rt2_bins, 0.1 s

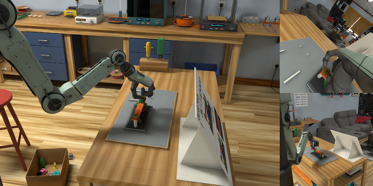R 645 -65 73, 1 -1 -100, 89 -45 1, 7, tips 8 37 128, 38 73 130, 8 54 84, -13 51 74. Base. Camera -9 -1076 740, 47 75 -47, 85 -52 1

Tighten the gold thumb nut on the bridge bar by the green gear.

0 128 128 128 128 128 128 254 129 130 127 126 126 127 128 128 128 128 128 128 128 128 128
